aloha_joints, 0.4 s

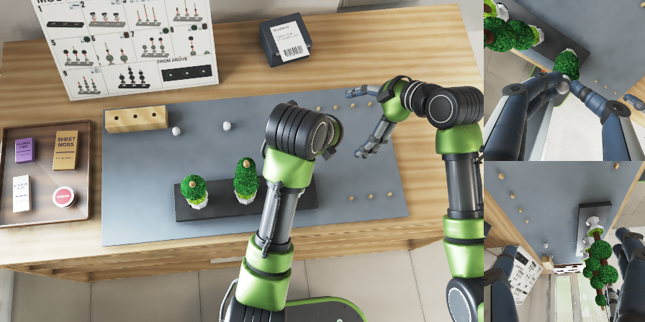R joints -1 11 101 23 -69 -167, 594 -101 206, 0 50 -86, -100 1 0, 126, tips 0 -74 145, 12 73 146, -12 73 147. L joints -19 13 115 24 -99 143, 503 39 260, -1 8 -100, 42 -90 -7, 9, tips 0 14 145, 12 -11 147, -12 -14 146. Torso joints 706. Camera 230 193 1082, 33 -3 -94, -11 -99 -1
[-0.330, 0.220, 2.004, 0.427, -1.726, 2.502, 0.07, 0.000, 0.014, 0.145, 0.012, -0.011, 0.147, -0.012, -0.014, 0.146, -0.017, 0.193, 1.759, 0.410, -1.205, -2.919, 1.00, 0.000, -0.074, 0.145, 0.012, 0.073, 0.146, -0.012, 0.073, 0.147, 0.706]

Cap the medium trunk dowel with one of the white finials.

[-0.330, 0.212, 1.997, 0.425, -1.712, 2.496, 0.00, 0.000, 0.009, 0.143, 0.012, -0.008, 0.146, -0.012, -0.009, 0.145, -0.017, 0.194, 1.759, 0.410, -1.205, -2.919, 1.00, 0.000, -0.073, 0.146, 0.012, 0.073, 0.146, -0.012, 0.073, 0.146, 0.706]
